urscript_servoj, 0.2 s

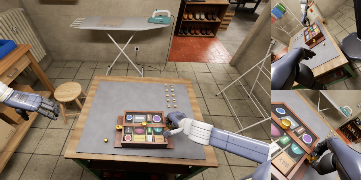R joints 79 66 -125 119 13 -52 66, 404 -212 79, 5 1 -100, 99 10 5, 9, tips 15 35 123, 24 59 125, 5 59 125, -11 42 56, -22 42 51. L joints 70 68 -68 74 100 -104 -86, 430 364 211, 0 0 -100, 3 100 0, 96, tips 15 12 123, 21 -106 124, 4 -106 125, -13 -107 122, -28 -104 102. Torso joints 678. Base. Camera 112 -6 698, 67 -6 -74, -9 -100 0
servoj([1.3708, 1.1469, -2.1874, 2.0810, 0.2231, -0.9093, 1.1505]) # right
rq_move(231) # right
set_thumb([0.015, 0.035, 0.123]) # right
set_index([0.024, 0.059, 0.125]) # right
set_middle([0.005, 0.059, 0.125]) # right
set_ring([-0.011, 0.042, 0.056]) # right
set_little([-0.022, 0.042, 0.051]) # right
servoj([1.2271, 1.1886, -1.1844, 1.2990, 1.7515, -1.8135, -1.4994]) # left
rq_move(0) # left
set_thumb([0.015, 0.012, 0.123]) # left
set_index([0.021, -0.106, 0.124]) # left
set_middle([0.004, -0.106, 0.125]) # left
set_ring([-0.013, -0.107, 0.122]) # left
set_little([-0.028, -0.104, 0.102]) # left
set_torso([0.678])
set_base([0.000, 0.000, 0.0000])

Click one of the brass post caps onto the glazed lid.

servoj([1.3753, 1.1348, -2.1985, 2.0677, 0.2078, -0.9001, 1.1511]) # right
rq_move(255) # right
set_thumb([0.017, 0.059, 0.113]) # right
set_index([0.021, 0.045, 0.120]) # right
set_middle([0.005, 0.048, 0.119]) # right
set_ring([-0.011, 0.043, 0.056]) # right
set_base([0.000, 0.000, -0.0001])
